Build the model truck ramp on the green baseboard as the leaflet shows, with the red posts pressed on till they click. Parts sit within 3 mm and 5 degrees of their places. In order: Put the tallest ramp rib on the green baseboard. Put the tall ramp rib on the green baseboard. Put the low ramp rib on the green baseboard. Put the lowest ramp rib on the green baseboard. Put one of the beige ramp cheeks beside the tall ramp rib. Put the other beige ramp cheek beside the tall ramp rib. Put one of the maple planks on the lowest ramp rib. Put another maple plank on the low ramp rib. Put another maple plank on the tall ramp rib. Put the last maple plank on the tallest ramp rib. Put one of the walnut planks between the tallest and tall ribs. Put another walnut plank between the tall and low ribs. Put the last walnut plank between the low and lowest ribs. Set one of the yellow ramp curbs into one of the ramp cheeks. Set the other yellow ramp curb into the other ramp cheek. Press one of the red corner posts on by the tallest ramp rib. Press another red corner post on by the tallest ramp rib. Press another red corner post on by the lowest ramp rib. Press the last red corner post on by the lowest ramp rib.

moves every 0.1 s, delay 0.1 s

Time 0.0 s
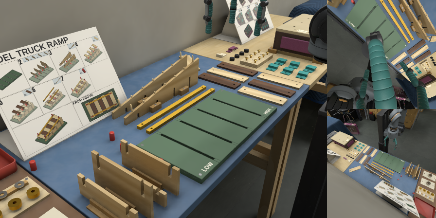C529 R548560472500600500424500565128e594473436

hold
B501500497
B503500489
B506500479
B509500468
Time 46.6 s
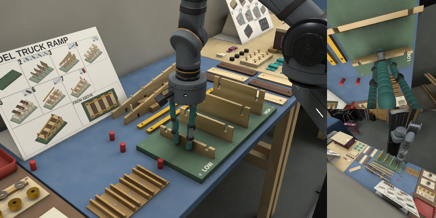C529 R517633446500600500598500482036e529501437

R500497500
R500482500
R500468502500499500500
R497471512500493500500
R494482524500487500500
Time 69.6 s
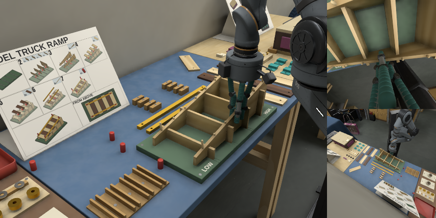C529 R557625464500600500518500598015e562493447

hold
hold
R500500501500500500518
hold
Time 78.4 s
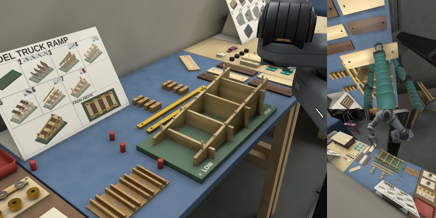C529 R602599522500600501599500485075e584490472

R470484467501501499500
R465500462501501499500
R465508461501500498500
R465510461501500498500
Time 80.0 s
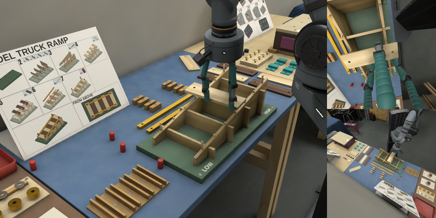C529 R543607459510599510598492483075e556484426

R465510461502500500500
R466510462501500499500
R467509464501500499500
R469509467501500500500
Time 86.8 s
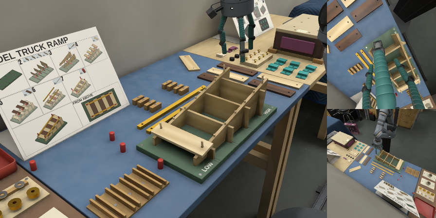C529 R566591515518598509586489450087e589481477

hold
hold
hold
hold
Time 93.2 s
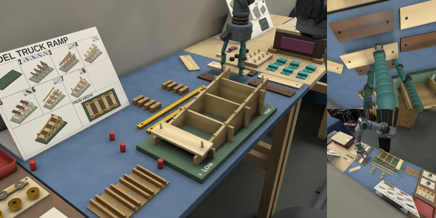C529 R578632572500600500599500485075e589510538

R500463500
R501452499
R501450499
R500449499
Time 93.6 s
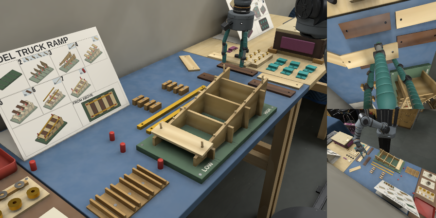C529 R578619572500600501599500485075e591501533

R498450496
R495455485
R491464473500501499500
R487480462501501498500
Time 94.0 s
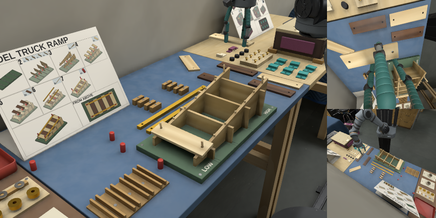C529 R577596568500600501599500484075e594487518

R484495454501500498500
R483504451501500498500e492496461
R484506451501500498500
R484507451502500498500
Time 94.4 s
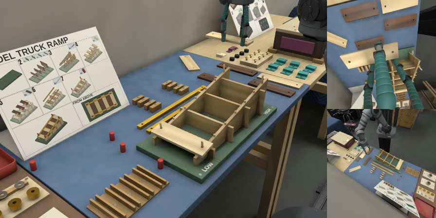C529 R569594548502600503599498484075e590484501

R483507452502500498500
R483507452501500498500
R484507452501500499500
R484507451501500499500
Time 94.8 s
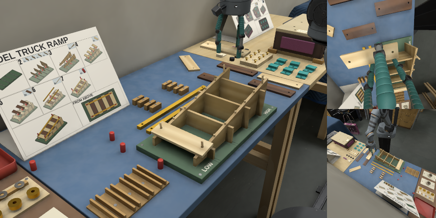C529 R563596530505600506599496483075e588483490

R484507451501500499500
R483507452502500499500
R483507452502500499500
R484506452501500499500
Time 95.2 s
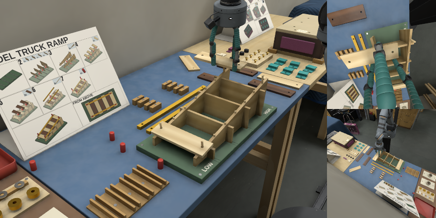C529 R555600508507599509598494483075e584483477

R484506452501500499500
R483507452501501499500
R483507452501500499500
R483507452501500499500
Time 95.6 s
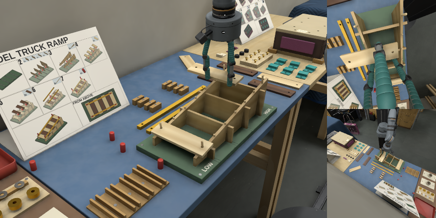C529 R546603484510599512598492482075e578487461

R483507452501500499500
R484508453501500499500
R485511455501500499500
R489519466501500500500
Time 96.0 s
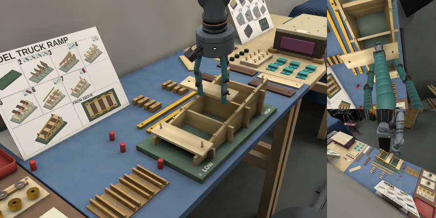C529 R539606463513598514598490481075e572493449

R493525479
R497523491
R500517499500500500500
R502509501500500500500
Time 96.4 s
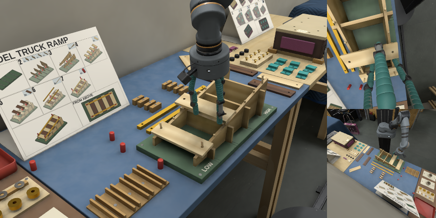C529 R536616455513598515598490481075e567500445

R501503501
hold
hold
hold
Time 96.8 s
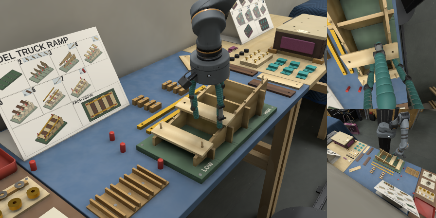C529 R537618456513598515598490481075e566500445

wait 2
R500501499
R499502498
R499502499
R500502500
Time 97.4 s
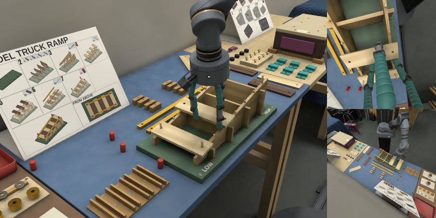C529 R536618455513598515598490481075e566500445

R501503501
R501505501
R501506501
R501506501
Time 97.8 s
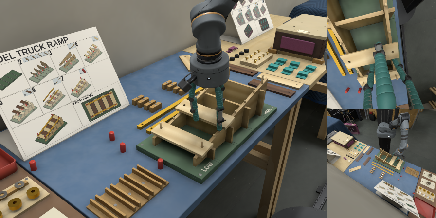C529 R537620455513598515598490481075e566501445

hold
hold
hold
R500501500499500500514
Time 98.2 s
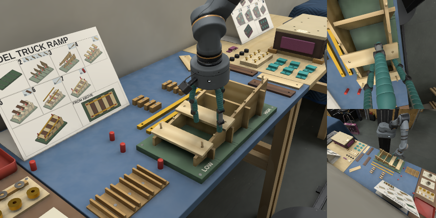C529 R537621456513598516598490481075e565502445

R500501500499500500512
hold
hold
R500497499
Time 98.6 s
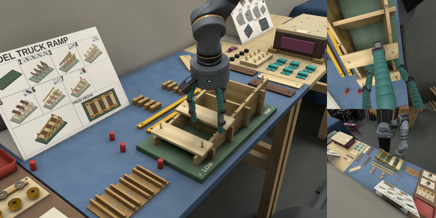C529 R537622456513598515598490481087e565502445

R499486498
R498473497
R498463498
R500460499
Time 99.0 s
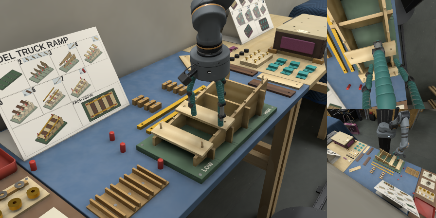C529 R536611455512598515598490481087e570496445

R500463500
R500469500
R500478501
R500486501
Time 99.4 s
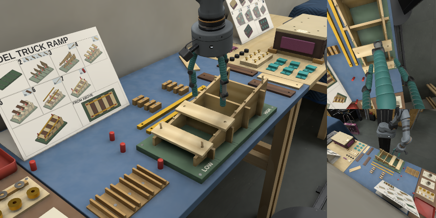C529 R536597455512598515598491482087e576489446

R500494500
hold
R500500500
hold
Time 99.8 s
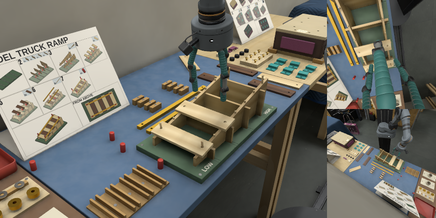C529 R536595455513598515598490481087e576489446

B500500499
B498494491
B494483476
B490471459
B487462445
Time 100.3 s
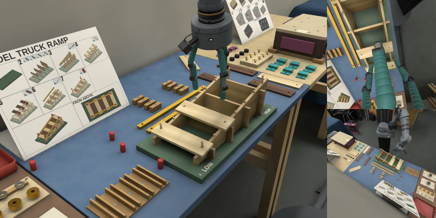C529 R537596460514598515597490478087e577489451

B486455436
B489453434
B492454436
B494460444
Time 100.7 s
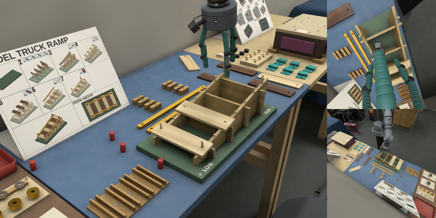C529 R550595500516598512591490461087e587489483

B497468455
B500480472
B500492488
hold
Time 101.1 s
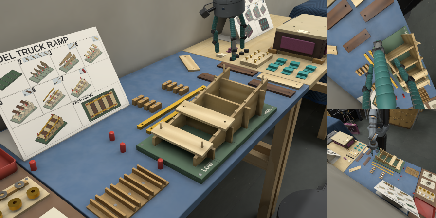C529 R562595529517598509585490449087e596489506

hold
hold
hold
hold
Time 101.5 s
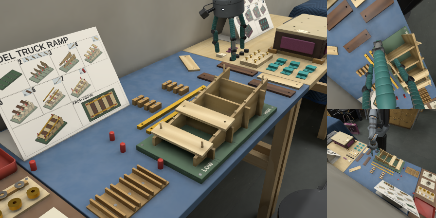C529 R562595528517598509585490448087e596489506

hold
hold
hold
hold
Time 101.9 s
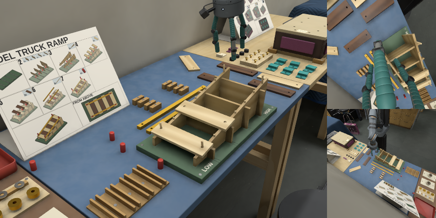C529 R562595529517598509585490448087e596489506

hold
hold
R515508506499498501500
R531516513498495502500
